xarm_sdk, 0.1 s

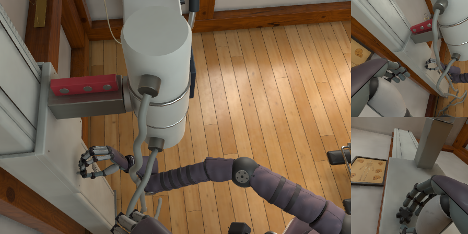R 825 165 1040, 42 89 16, 29 -30 91, 33, tips 9 18 139, 23 68 141, 4 65 141, -12 62 136, -27 63 121. L 441 215 1462, 0 0 -100, -100 0 0, 114, tips 15 24 137, 21 -109 141, 4 -109 140, -13 -110 136, -28 -111 118. Camera 377 258 2114, 28 -36 -89, -78 -63 1
right.set_servo_cartesian([825.2, 165.4, 1040.1, 80.2, -22.8, 158.6])
right.set_gripper_position(247)
right.move_thumb(9.2, 18.0, 138.8)
right.move_index(23.3, 67.9, 141.2)
right.move_middle(3.6, 64.6, 140.7)
right.move_ring(-12.4, 62.4, 136.4)
right.move_little(-27.3, 63.2, 120.6)
left.set_servo_cartesian([441.0, 215.5, 1461.6, 179.8, 0.0, -90.0])
left.set_gripper_position(850)
left.move_thumb(15.0, 24.4, 137.4)
left.move_index(21.0, -109.2, 140.6)
left.move_middle(4.0, -109.3, 140.5)
left.move_ring(-12.5, -110.0, 135.9)
left.move_little(-28.1, -111.1, 118.1)

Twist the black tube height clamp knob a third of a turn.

right.set_servo_cartesian([825.2, 166.1, 1040.6, 79.9, -23.0, 158.8])
right.set_gripper_position(536)
right.move_thumb(15.9, -1.2, 138.9)
right.move_index(22.0, 85.6, 139.6)
right.move_middle(4.1, 82.7, 139.8)
right.move_ring(-12.4, 77.3, 136.3)
right.move_little(-27.3, 81.3, 120.5)
left.set_servo_cartesian([440.5, 215.7, 1461.8, 179.9, 0.0, -90.0])
